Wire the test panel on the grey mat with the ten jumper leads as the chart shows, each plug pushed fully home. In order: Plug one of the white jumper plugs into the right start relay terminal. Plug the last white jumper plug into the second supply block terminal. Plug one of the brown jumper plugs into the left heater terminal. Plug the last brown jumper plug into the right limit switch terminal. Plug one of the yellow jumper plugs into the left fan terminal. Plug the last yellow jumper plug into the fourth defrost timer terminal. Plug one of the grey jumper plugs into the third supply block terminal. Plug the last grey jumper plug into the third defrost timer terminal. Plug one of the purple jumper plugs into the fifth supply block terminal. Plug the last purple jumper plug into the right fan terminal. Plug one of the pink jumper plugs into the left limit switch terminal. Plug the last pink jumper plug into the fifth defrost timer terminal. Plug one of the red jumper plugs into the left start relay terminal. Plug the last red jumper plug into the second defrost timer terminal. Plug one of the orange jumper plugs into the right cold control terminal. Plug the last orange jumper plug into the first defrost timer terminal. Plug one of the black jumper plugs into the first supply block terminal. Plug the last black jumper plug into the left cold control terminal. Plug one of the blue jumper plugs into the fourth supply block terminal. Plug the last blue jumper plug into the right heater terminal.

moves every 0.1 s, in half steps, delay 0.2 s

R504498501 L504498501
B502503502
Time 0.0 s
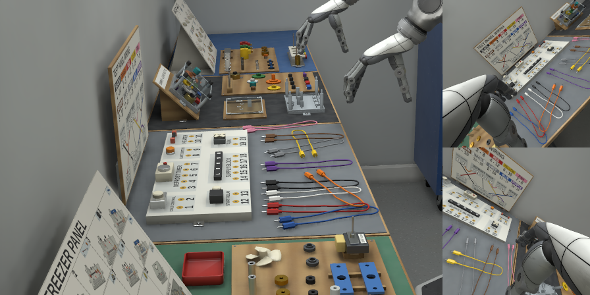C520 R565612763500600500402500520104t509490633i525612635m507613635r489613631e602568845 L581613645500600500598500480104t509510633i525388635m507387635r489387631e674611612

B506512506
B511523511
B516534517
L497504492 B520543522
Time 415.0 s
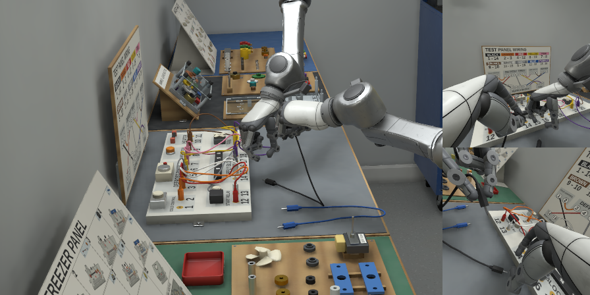C520 R518663686508599490421500439012t516531622i518571624m507547580r489543571e556558773 L531638662474574562593535497000t517461634i518439635m507452568r489453560e619613558

R502516501506486507500 Lt505465483
R501510503503494503500 Lt505465483
R501502503 Lt505465483
Lt505465483
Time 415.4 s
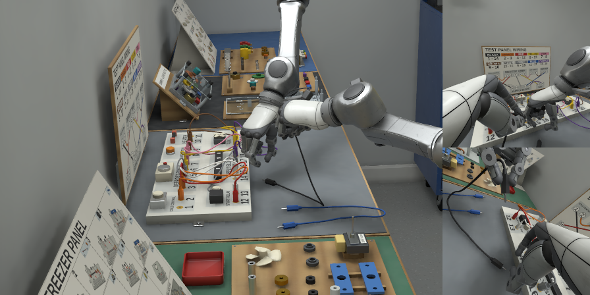C520 R517666686500600500435500424012t516531622i518571624m507547580r489543571e555557768 L531637662474574562593535497000t517461634i518439635m507452568r489453560e619613558

Lt505465483
R504502500 Lt505465483
R510518495500504500500 Lt505465483
R517534489498508499500 Lt505465483
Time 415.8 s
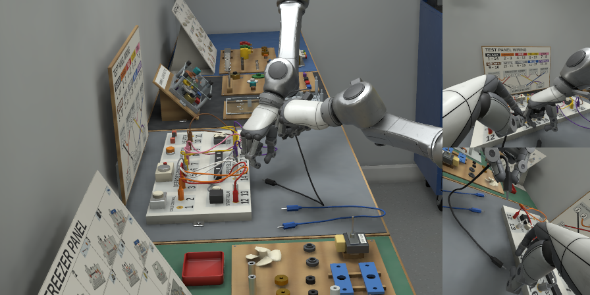C520 R517667686500600500436500424012t516531622i518571624m507547580r489543571e555557768 L531637662474574562593535497000t517461634i518439635m507452568r489453560e619613558

R514542491498508499500 Lt505465483
R508538495500506500500 Lt505465483
R507528498 Lt505465483
R504518501 Lt505465483
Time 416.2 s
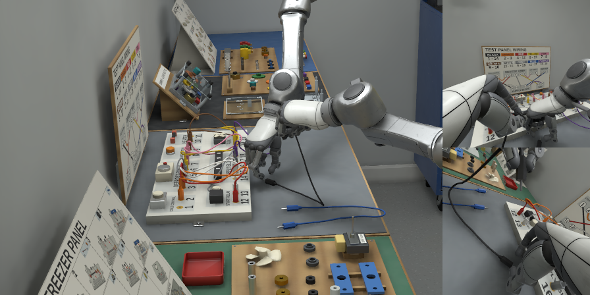C520 R519675684501600500432500427012t516531622i518571624m507547580r489543571e555564766 L531637662474574562593535497000t517461634i518439635m507452568r489453560e619613558

R501508503 Lt505465483
Lt505465483
Lt505465483
Lt505465483
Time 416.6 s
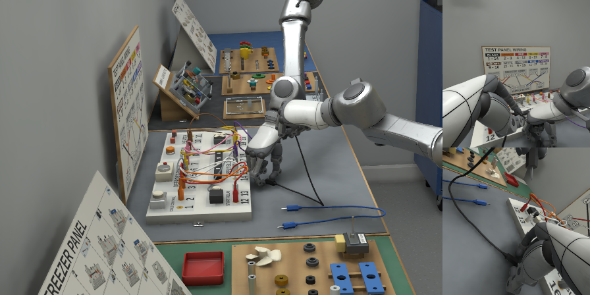C520 R520678683500600500431500427012t516531622i518571624m507547580r489543571e555569766 L531637662474574562593535497000t517461634i518439635m507452568r489453560e619613558

Rt500502500i500498500 Lt505465483
Rt501505500i500495500 Lt505465483
Rt501505500 Lt505465483
Rt501505500i501495500 Lt505465483
Rt501505500i501495500 Lt505465483
Rt501505500i501495500 Lt505465483
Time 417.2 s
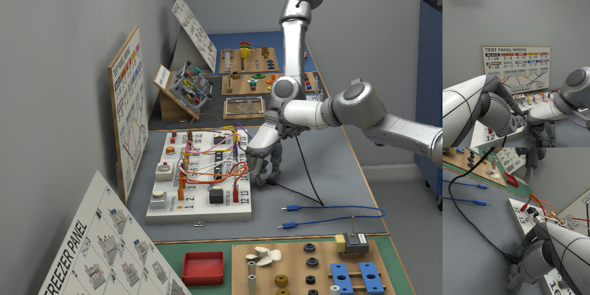C520 R520678683500600500431500427006t517535622i518568624m507547580r489543571e555569766 L531637662474574562593535497000t517461634i518439635m507452568r489453560e619613558

Rt501505500i500495500 Lt505465483
Rt500502499i500498499 Lt505465483
Rt500504498i500495498m500500498r500500498 Lt505465483
Rt500504498m500500497r500500497 Lt505465483i507535480
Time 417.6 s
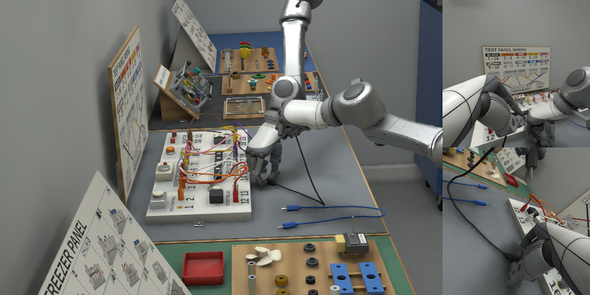C520 R520678683500600500431500427000t518539623i519565624m507547580r489543571e555569766 L531637662474574562593535497000t517461634i518439635m507452568r489453560e619613558

Rt500506498i501494498m500500496r500500497 Lt505465483
Rt500505498m500500497r500500497 Lt505465483
Rm500500497r500501498 Lt505465483
Rr500501498 Lt505465483
Lt505465483
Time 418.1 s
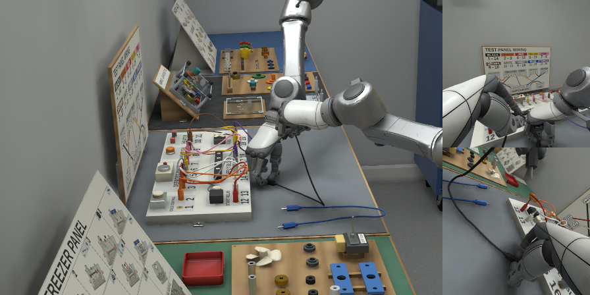C520 R520678683501600500431500427000t518540622i519564624m507547575r489543567e555569766 L531637662474574562593535497000t517461634i518440635m507452568r489453560e619613558

Lt505465483
Lt505465483
Lt504465483
Lt504465483
Rt500505499 Lt504465483
R504492501t500505499m500500501r500500501 Lt504465483
R504486501t500505499 Lt504465483
R501476503500502500500t500505498m500500502 Lt504465483
R500466504498504499500t500506498i501495498r500500501 L501496503498500499500t504465483
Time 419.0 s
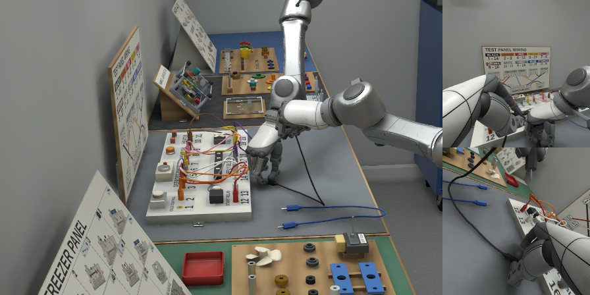C520 R520677683501600500431500427000t518540622i519563623m507547574r489544566e555568766 L531637662474574562593535497000t517461634i518440635m507452568r489453560e619613558

R502458505494510493500t500507498i501494498 L489482511492500499500t504465483
R503450508487516489500t500508497i501493497m500500499 L474470522482500495500t504465483
R505438519482522485500t500509497i501492497r500500499 L448478540468496490500t504465483
R511430528477528482500t500509496i501491496e514464559 L423494556456494485500t504465483e350430567
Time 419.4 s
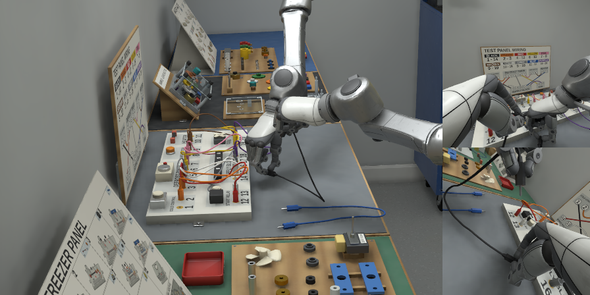C520 R520670684504600497427500431000t518541623i519563624m507547576r489544567e555563768 L529635663475577559594535495000t517461634i518440635m507452568r489453560e616611558

R519428539475532482500t501510496i502490496 L411516564451492481500t504465483e345438597
R526432549472532483500t501511495i502490495m500500499r500500499 L412534562451488477500t504465483
R534444556472532485500t500512495i502489494 L427552556452486475500t504465483
R540456564471532487500t501513495i502488494 L442564546455486476500t504465483
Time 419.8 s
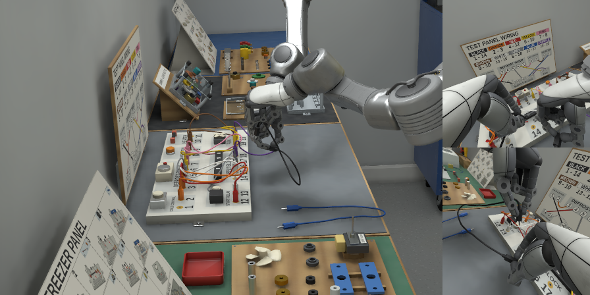C520 R523655690514597478414500449000t518541623i519562624m507547575r489544566e558556781 L512638673483593532598520491000t517461634i517440635m507452568r489453560e588598571

R543472568473530487500t501514495m500500499r500500499 L460564532464488482500t504465483
R541488565474528490500t501515494i503487493 L478558519477490487500t504465483e464506576
R534504550477524493500t501515493i503486493r500501499 L491550507490494494500t504465483
R526516533482518495500t501515493i502485492m500501499 L498542499496498499500t504465483
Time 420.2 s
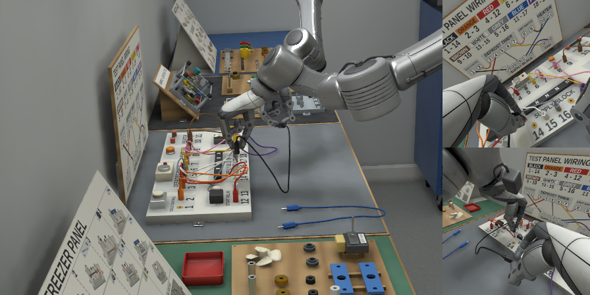C520 R531646703514588455405500470000t518541623i519562624m507547573r489544565e569561806 L501652681498600503600502497000t517461634i517440635m507452568r489453560e568595596

R515514517t501516493 L501524496t504465483
R505506504496502499500t501517492i503484491m500500499r500500499 L501508498t504465483
Rt501518492m500500499 L501500498t504465483
Rt501518491i503483490 Lt504465483
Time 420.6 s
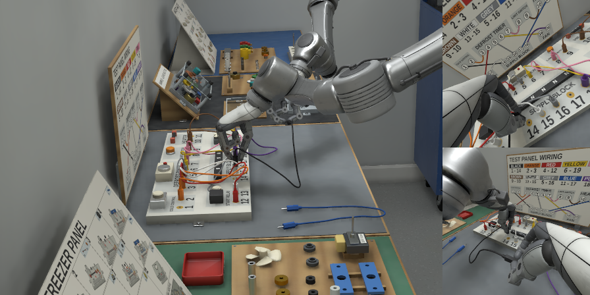C520 R535648709511582445402500481000t518541623i519562624m507548572r489545564e579572819 L500659681500600499600500499000t517461634i517440635m507452568r489453560e566597602

Rt502519491i504482490m500500499r500500499 Lt504465483
Rt501519490i501481489 Lt504465483
R503500497t502520490i500481489m500500499r500501499 L503498497t504465483
R504500495t502521489i503480488 Lt504465483
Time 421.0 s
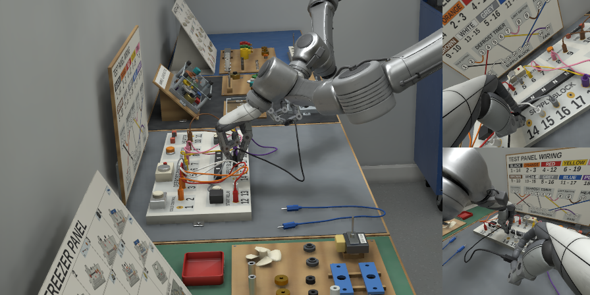C520 R535648709512582444402501481000t518542623i520562624m507548571r489545563e579573820 L500659681500600500600500499000t517461634i517440635m507452568r489453560e566598602

Rt502522489m500501499 L501498496t504465483
Rt502523488i503479487r500500499 Lt504465483
Rt502523488i503478487m500500499 Lt504465483
Rt502524487i503478486m500500499 Lt504465483
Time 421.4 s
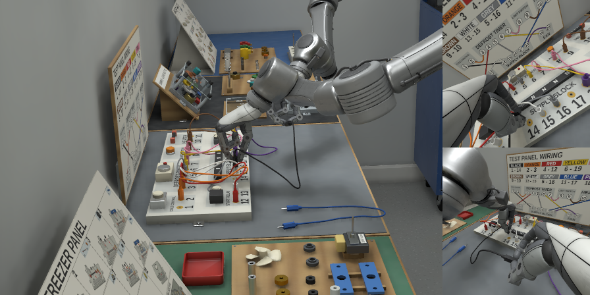C520 R535648708512582444402501481000t518542623i520562624m507548570r489546562e579573819 L500659681500600500600500499000t517461634i517440635m507452568r489453560e567598601

Rt503525487i504477486 Lt504465483
Rt503526486i504477485m500500499r500501499 Lt504465483
Rt503526486 Lt504465483
Rt503526486m500500499 Lt504465483
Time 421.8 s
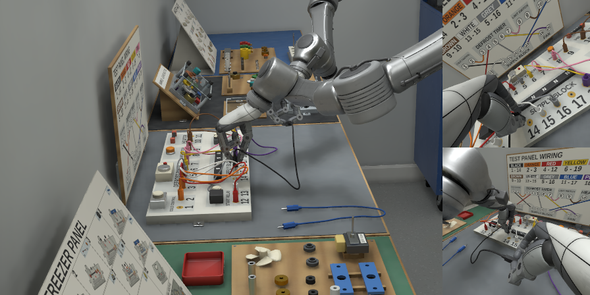C520 R535648708512582444402501481000t518541623i519562624m507548569r489546561e579573819 L500659681500600500600500499000t517461634i517440635m507452568r489453560e567598601

Rt503526486 Lt504465483
Rt503526486 Lt504465483
Rt503526486 Lt504465483
Rt503526486 Lt504465483
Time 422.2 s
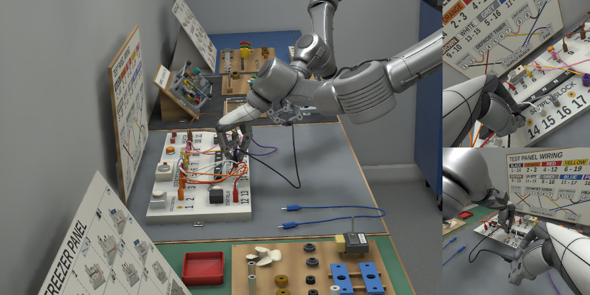C520 R535648708512582444402501481000t518542623i520562624m507548568r489547561e579573819 L500659681500600500600500499000t517461634i517440635m507452568r489453560e567598601

Rt503526486 Lt504465483
Rt503526486 L502502501499500502500t504465483
Rt503526486 L502514501t504465483
Rt503526486 L502520501497500503500t504465483
Rt503526486 L500516500t504465483
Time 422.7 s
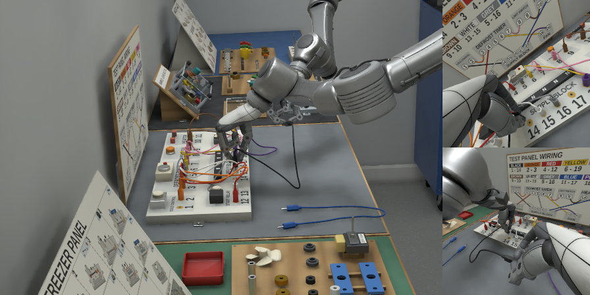C520 R535648708512582444402501481000t518542623i520562624m507548568r489547561e579573819 L499659681500600499600500499000t517461634i517440635m507452568r489453560e567598602

Rt503526486 L502512501t504465483
Rt503526486 L503510499t504465483
Rt503526486 L503508499t504464482i507536480
Rt503526486 L503506499t504464482
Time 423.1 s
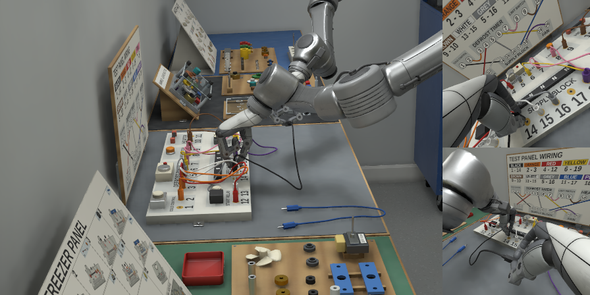C520 R535648709512582444402501481000t518542623i520562624m507548568r489547561e579573819 L499663681499600498600501499000t517461634i517440635m507452568r489453560e567600603

Rt503526486 L503504499t504464482
Rt503526486 Lt504464482
Rt503526486 Lt504464482
Rt503526486 Lt504464482
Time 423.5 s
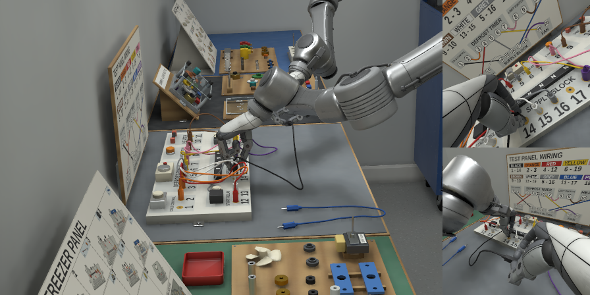C520 R535648709512582444402501481000t518542623i520562624m507548568r489547561e579573819 L499665681498600498600502499000t517461634i518439636m507452568r489453560e567601603

Rt503526486 Lt504464482
Rt503526486 L503504499502500501500t504464482
Rt503526486 L503508497505500504500t504464482
Rt503526485 L504514495505500504500t504464482
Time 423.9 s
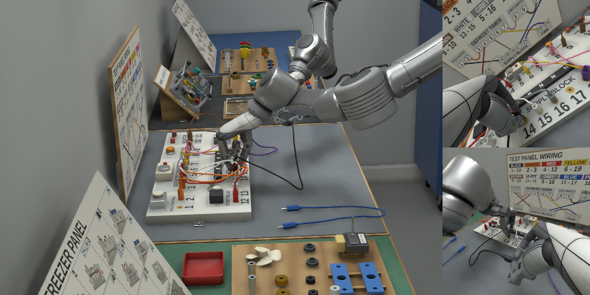C520 R535648709512582444402501481000t518542623i520562624m507548568r489547561e579573819 L499665681498600498600502499000t517461634i518439636m507452568r489453560e567601603

Rt503526485 L504518495t504464482
Rt503526486 L503516497t504464482
Rt503526486 L503518499t504464482
Rt503526486 L503518499t504464483
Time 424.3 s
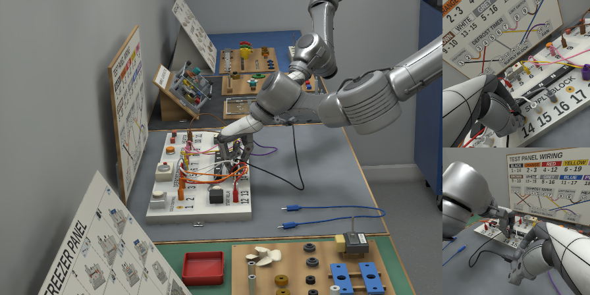C520 R535648708512582444402501481000t518542623i520562624m507548568r489547561e579573819 L499666681496600501600504499000t517460634i518439636m507452568r489453560e569603602

Rt503526486 Lt504464483
Rt503526486 Lt504464482
Rt503526486 Lt504464482
Rt503526486 Lt504464482
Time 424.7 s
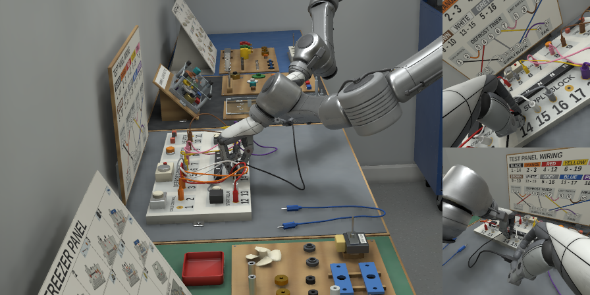C520 R535648709512582444402501481000t518542623i520562624m507548568r489547561e579573819 L499667681496600501600504499000t517460634i518439636m507452568r489453560e569604602

Rt503526486 Lt504464482
Rt503526486 Lt504464482
Rt503526486 Lt504464482
Rt503525487i504478487 L501508496t504467485i507534482r500501501e497498501
Rt503524487i504479487 L501500496t501481493i503520491m500500503r500502504e496494500
Rt503523488i504479488 L503498497t499500499i500500498m500501509r500503508
Rt503523488i504480488 L503498499t499507501i499492500m500501507r500500507
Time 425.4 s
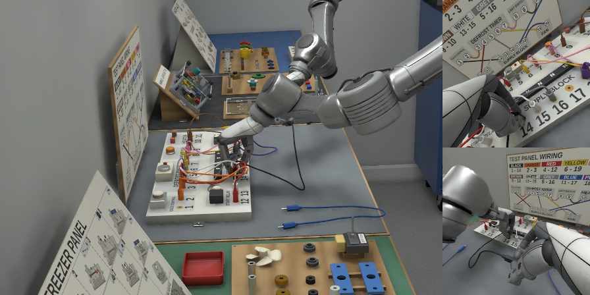C520 R535648709512582444402501481000t518542623i519562624m507548568r489547561e579573819 L499667681496600501600504499000t517460634i518439636m507452568r489453560e569604602

Rt503523488 L503496499t499508500i499491500r500501506
Rt503523488i504480489 L504492501t499508501i499491501m500500502r500501504
Rt503522489 L503486510t500503500i500497500m500500502
Rt503522489i504481489 L501478520m500500502
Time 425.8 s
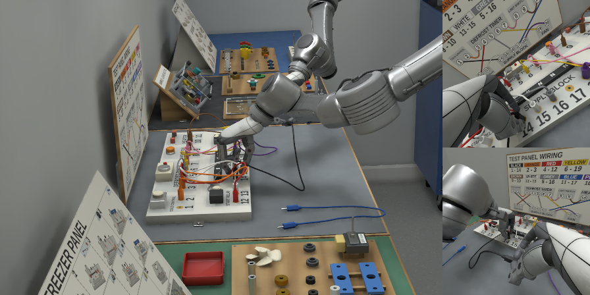C520 R535648708512582444402501481000t518542623i520562624m507548568r489547561e579573819 L499667681496600501600504499010t516468634i517431635m507453576r489456570e569603602

Rt503522489i504481489 L502464529t500499500i500501500m500500502
Rt503522488 L503450537t500499500m500500502
Rt503522488 L504446529503498499500
Rt503522488 L507454509508492495500i500501500m500500501e490476503
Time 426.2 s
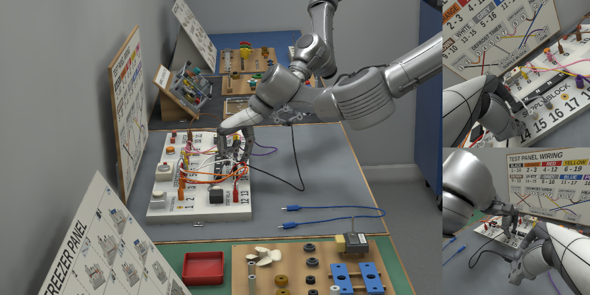C520 R535648708512582444402501481000t518541623i519562624m507548568r489547561e579573819 L499661686496600501600504499012t515469634i517430635m507453578r489457571e567602604

Rt503522488 L511460487515486489500
Rt503522488 L517464468524482483500
R500496494t503522488 L524466455531478480500
R498494484t503522488 L530468449534476479500
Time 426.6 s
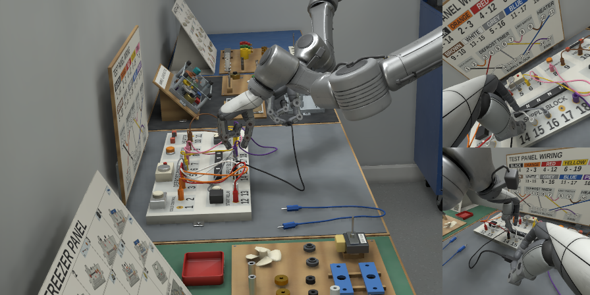C520 R535648709512582444402501481000t518541623i519562624m507548568r489547561e579573819 L501652687502600509600498506011t515469634i517430635m507453580r489457571e565597604

R493496474496504500500t503522488e483508478 L536470445538476480500
R488502465487508499500t503522488e488536480 L539474442541476483500
R484508451479512498500t503522488 L542478441542478486500
R479516438471518497500t503522488 L548484441544480487500
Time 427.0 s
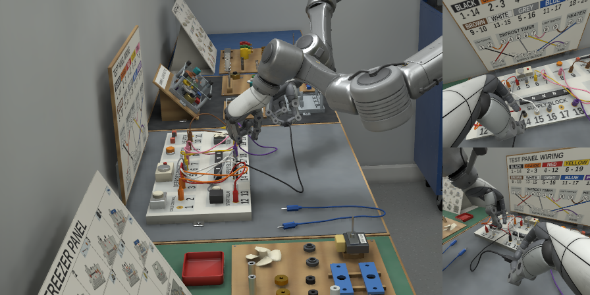C520 R533648705511581442402500483000t518541623i519562624m507548568r489547561e577574817 L508645678511592537596480521011t515469634i517430635m507453580r489457571e573598590

R475522431465522497500t503522488 L552492447544482491500e584518421
R476524429464524499500t503522488 L553502458543484495500
R482524435467522502500t502522488 L545512477537486499500
R488522448471518502500t502522488 L532522500525490501500
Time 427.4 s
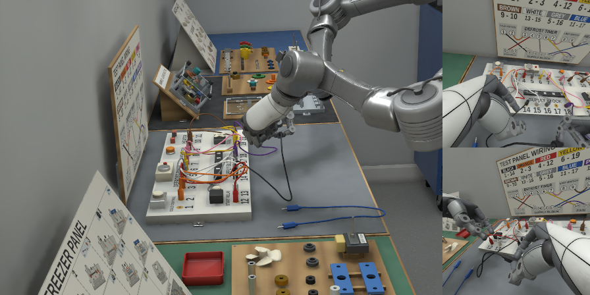C520 R528651690504566425400501495000t518541623i519562624m507548568r489547561e577594812 L518641667510575565590466526011t515469634i517430635m507453580r489457571e589601572

R493516467480514501500t502522488e540596462 L517520513515496501500
R496508488t502522488 L506510513
Rt502522488 L502502505503500499500
Rt502522488
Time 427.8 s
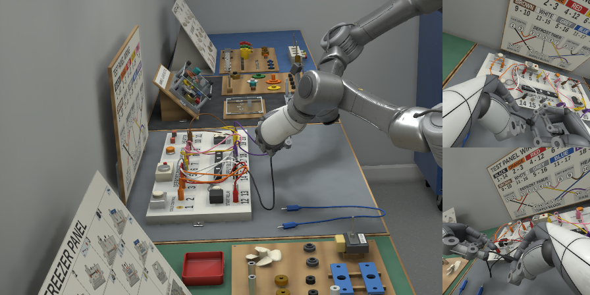C520 R525655680495553415400501506000t518541623i519562624m507548568r489547561e585618802 L524645667505563577589461525011t515469634i517430635m507453580r489457571e601609566

Rt502522488
Rt502522488
Rt502522488 L503498503
R503498503t502522488
Rt502522488 L500500504
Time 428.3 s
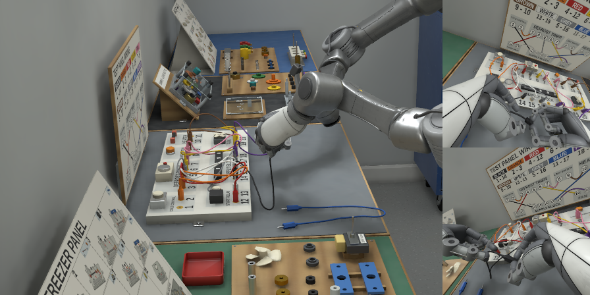C520 R524655680494552415400501507000t518541623i519562624m507548568r489547561e586620802 L524645668506563578589461525011t515469634i517430635m507453580r489457571e602610566

Rt502522488
R501498503t502522488
Rt502522488
Rt502522488 L503498503
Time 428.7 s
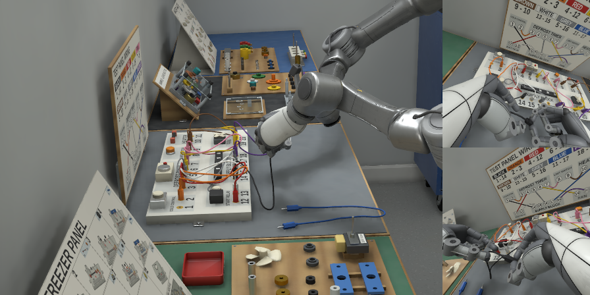C520 R524655680494552415400501507000t518541623i519562624m507548568r489547561e586620802 L523645668506563578589461525011t515469634i517430635m507453580r489457571e601610567

Rt502522488 L501506513499504497500
Rt502522488 L501514526500506494500
Rt502522488 L503520531500504494500
Rt502522488 L504522529
Rt502522488 L506516524
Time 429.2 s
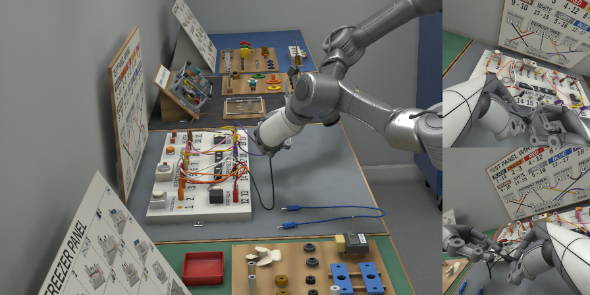C520 R524655680494552415400501507000t518541623i519562624m507548568r489547561e586620802 L523647671509562578588459523011t515469634i517430635m507453580r489457571e599611569

Rt502522488 L506510517m499500501
Rt502522488 L505506510
Rt502522488 L503502503
Rt502522488
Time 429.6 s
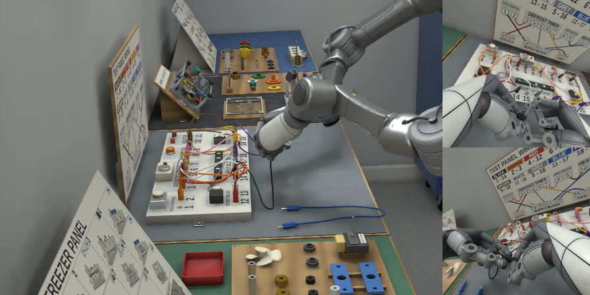C520 R524655681494552415400501507000t518541623i519562624m507548568r489547561e586620802 L524651675511562577588458522011t515469634i517430635m507453580r489457571e598614573

Rt502522488
Rt502522488
Rt502522488
Rt502522488 Lm500501500
Rt502522488
Rt502522488
Rt502522488
Rt502522488
Rt502522488
